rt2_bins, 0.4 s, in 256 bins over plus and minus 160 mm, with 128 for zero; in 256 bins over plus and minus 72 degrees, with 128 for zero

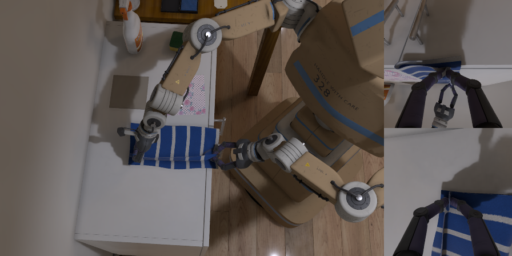R 635 -327 24, 43 -3 -90, -62 -74 -27, 0, tips 0 -5 147, 0 9 148. L 444 -146 24, 47 -53 -71, 71 70 -4, 0, tips 0 3 147, 0 -12 148. Camera 755 81 1331, -23 -26 -94, -75 67 0

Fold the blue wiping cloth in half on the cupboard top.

0 123 123 143 127 131 129 255 128 128 128 128 128 128 122 121 143 125 129 126 255 128 128 128 128 128 128
